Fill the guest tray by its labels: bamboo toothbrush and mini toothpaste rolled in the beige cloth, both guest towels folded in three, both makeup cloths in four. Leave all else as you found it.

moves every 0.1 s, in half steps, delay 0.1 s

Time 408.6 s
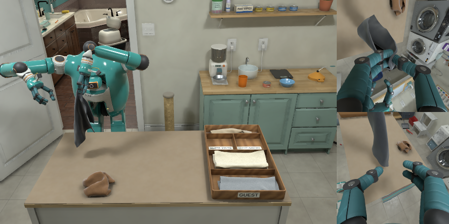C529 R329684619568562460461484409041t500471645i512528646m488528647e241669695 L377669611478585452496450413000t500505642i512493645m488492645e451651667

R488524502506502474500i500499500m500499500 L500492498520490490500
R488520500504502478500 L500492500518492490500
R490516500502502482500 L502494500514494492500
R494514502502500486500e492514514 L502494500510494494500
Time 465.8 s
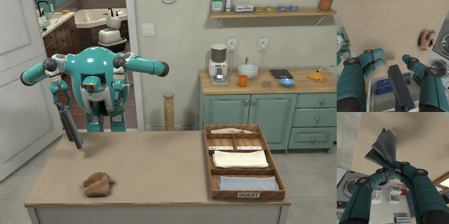C529 R352692614521597484582491556000t500489647i512506647m488505646e287670664 L421698625490597476495476403039t500529646i512472647m488472647e481669682

R498496501493474512500 L508498508
R501494502493474512500e503478503 L508496508
R501494502493474512500e499470504 L508496508
R501492502493474512500 L508494508
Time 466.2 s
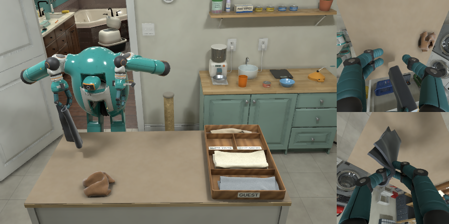C529 R352691614514597482567503574000t500489647i512506647m488505646e288665664 L423697627491597476495475403039t500529646i512472647m488472647e483668685

R498498501493474512500 L508498508
R498496501493472512500 L508496506
R499496502493474512500 L508496506499498498500
R501496504492476510500 L508496506
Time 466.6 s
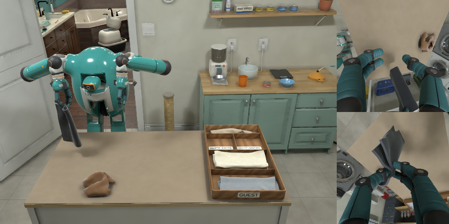C529 R352691614509598480553512584000t500489647i512506647m488504646e289664664 L425697628491597476495475403039t500529646i512472647m488472647e484668686

R501496502492476510500 L508496506
R498496501495476512500 L508496506
R498496501495476512500 L508498506
R501496502494478510500 L508498506
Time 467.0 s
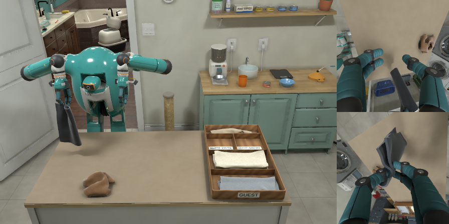C529 R351690614505597476532521592000t500489647i512506647m488504646e290662664 L427696630492597476495475403039t500529646i512472647m488472647e485667688

R501496502494480508500 L508498506
R499496502494480508500 L506498507498500499500
R498498501496480509500 L505498505
R500498500496482509500e499488502 L505496505
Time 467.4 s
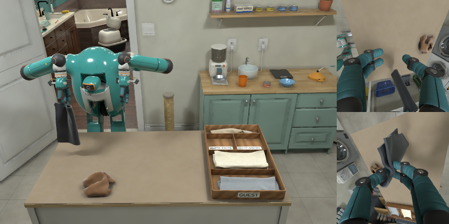C529 R351689615502596473516526595000t500489647i512506647m488504646e290661664 L428696631492596475495474404039t500529646i512472647m488472647e487667689

R500498500496486507500 L505498505
R499496502495488505500 L503498503
R498498501497488505500 L503498503
R500498500497490505500 L503498503
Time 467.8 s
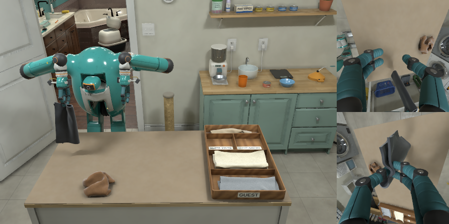C529 R351689615500596471505529595000t500489647i512506647m488504646e289659665 L429695632492596475495474404039t500529646i512472647m488472647e487667690

R500498500497492503500
R501498502499494502500
R500500500
hold
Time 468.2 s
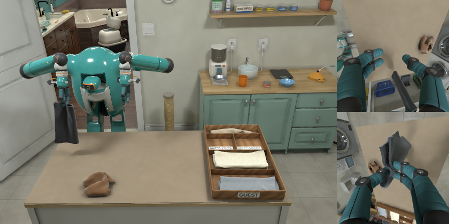C529 R351689615500595469501531595000t500489647i512506647m488504646e289659665 L429695632492596475495474404039t500529646i512472647m488472647e488667691

hold
hold
hold
hold
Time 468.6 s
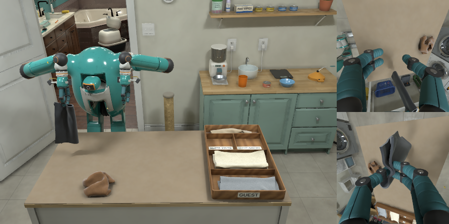C529 R351689615500595469501531595000t500489647i512506647m488504646e289659665 L429695632492596475495474404039t500529646i512472647m488472647e488667691

hold
hold
hold
hold
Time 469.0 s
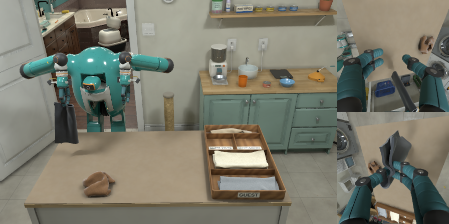C529 R351689615500595469501531595000t500489647i512506647m488504646e289659665 L429695632492596475495474404039t500529646i512472647m488472647e488667690

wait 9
B500501500
B500503501
B500506501
B500509501
B500512502
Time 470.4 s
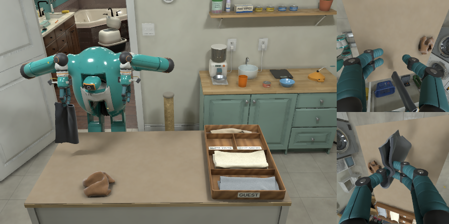C529 R352689615500595469501531595000t500489647i512506647m488504646e290659665 L430695632493596475495474404039t500529646i512472647m488472647e489667691

B499514503
B499516503
B500519503
B500521504
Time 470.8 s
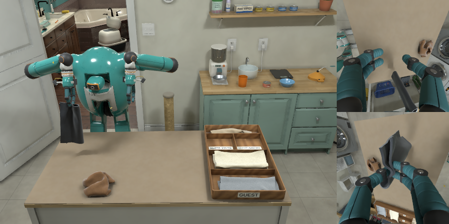C529 R361689615500595469500531595000t500489647i512506647m488504646e300659664 L439695633493596474496474403039t500529646i512472647m488472647e498667692

B499523504
B499525505
B499528505
B500530505
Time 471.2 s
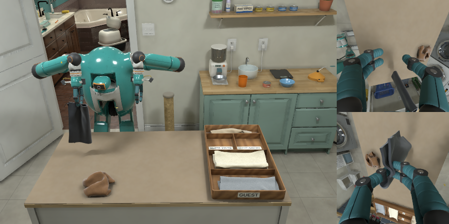C529 R373689615501595469498531595000t500489647i512506647m488504646e312659663 L451695634493596474497474403039t500529646i512472647m488472647e510667694

B500531505
B499532506
B499534506
B499535507
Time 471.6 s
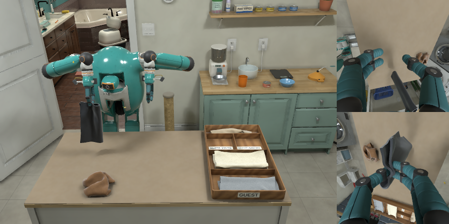C529 R390689615501595470497530595000t500489647i512506647m488504646e328659662 L467695636493596474499474403039t500529646i512472647m488472647e525667697

B499536507
B499537507
B499538506
B499539507
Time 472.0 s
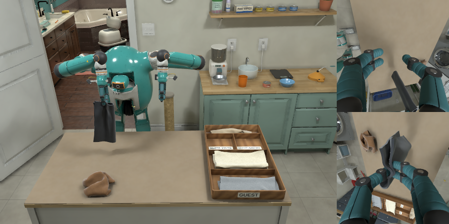C529 R409689616502595469495531595000t500489647i512506647m488504646e346659662 L486695638494596474501474403039t500529646i512472647m488472647e543667701

B499539507
B499539507
L500500500 B499539507
B499539507
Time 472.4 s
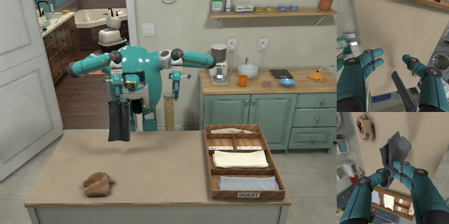C529 R429689617502595470493531595000t500489647i512506647m488504646e365659662 L506695641494596474503474403039t500529646i512472647m488472647e561667705

B499539507
B499538507
B499538507
B499537507
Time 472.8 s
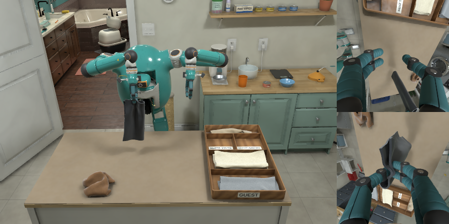C529 R447689619503595470491531595000t500489647i512506647m488504646e380659662 L523695644495596474505474404039t500529646i512472647m488472647e575667708

B499536506
B499535506
B499533506
B499532506
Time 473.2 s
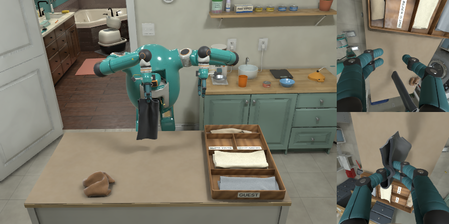C529 R466689621504595470489531595000t500489647i512506647m488504646e398659663 L541695648495596474507474404039t500529646i512472647m488472647e592667713

B499531506
B499528505
B500526504
B500525504
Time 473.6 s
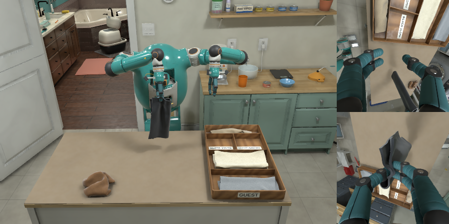C529 R483689623504595470487531594000t500489647i512506647m488504646e416659664 L558695651496596474509474404039t500529646i512472647m488472647e609667718

B499523504
B499520504
B500518504
B500515503
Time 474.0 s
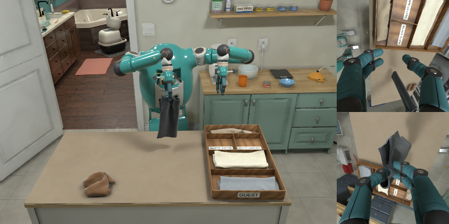C529 R494689625504595470486531594000t500489647i512506647m488504646e426659664 L569695654496596474510474404039t500529646i512472647m488472647e619667721

B500513502
B500511502
B500508501
B499505501
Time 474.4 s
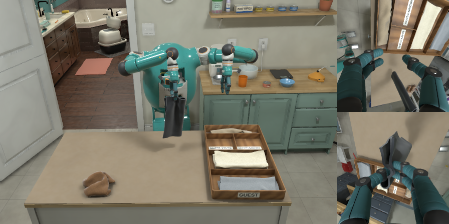C529 R501689625505595470485531594000t500489647i512506647m488504646e432659665 L575695655496596474511474404039t500529646i512472647m488472647e624667722

hold
B500501500
hold
B500502500
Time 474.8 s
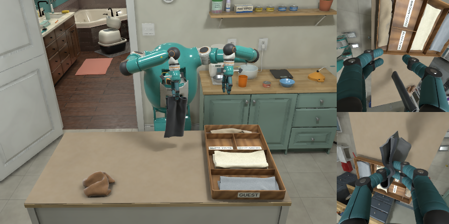C529 R501689626505595470485531594000t500489647i512506647m488504646e432659665 L576695656497596474511474404039t500529646i512472647m488472647e624667723

B500503501
B500504501
B500505501
B500506501
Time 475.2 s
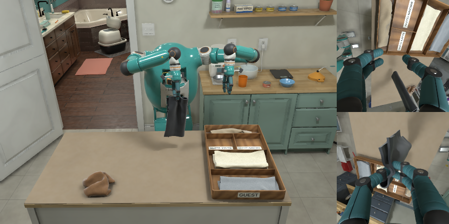C529 R503689626505595470485531594000t500489647i512506647m488504646e434659665 L578695656497596474511474404039t500529646i512472647m488472647e626667723

B500506501
B500507501
B500508501
B500508502
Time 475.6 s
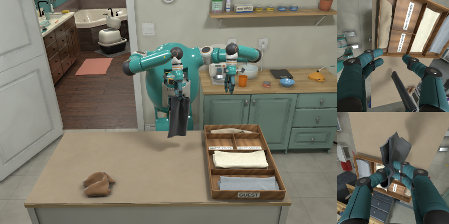C529 R506689626505595470485531594000t500489647i512506647m488504646e437659665 L580695656497596474511474404039t500529646i512472647m488472647e628667724

B500508502
B499509502
B499510501
B500510502
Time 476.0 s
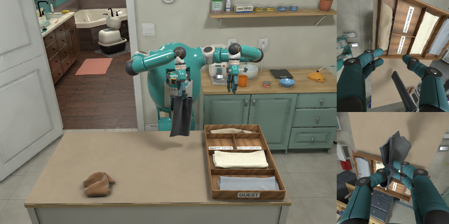C529 R510689627505595470484531594000t500489647i512506647m488504646e441659666 L585695657497596474512474404039t500529646i512472647m488472647e632667725

B500510502
B500511502
B500511502
B500511502
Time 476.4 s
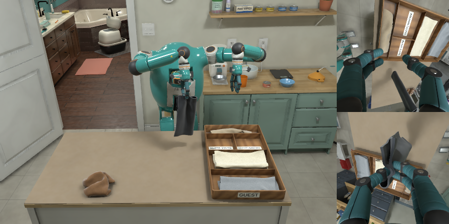C529 R516689628505595470484531594000t500489647i512506647m488504646e447659666 L590695659497596474512474404039t500529646i512472647m488472647e638667727

B500510502
B500510502
B499510502
B499510501
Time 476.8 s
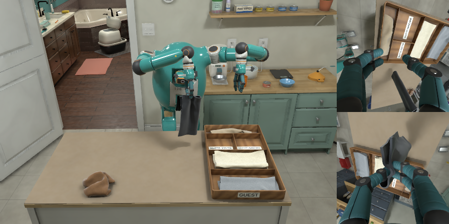C529 R522689629505595470483531594000t500489647i512506647m488504646e452659667 L596695660497596474513474404039t500529646i512472647m488472647e643667729

B500510501
B500509502
B500508502
B500508501
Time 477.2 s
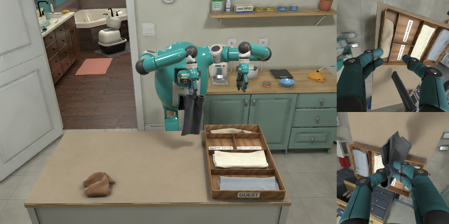C529 R527689630506595470483531594000t500489647i512506647m488504646e457659667 L600695662497596474513474404039t500529646i512472647m488472647e647667730

B500508501
B500507501
B500506501
B500505501
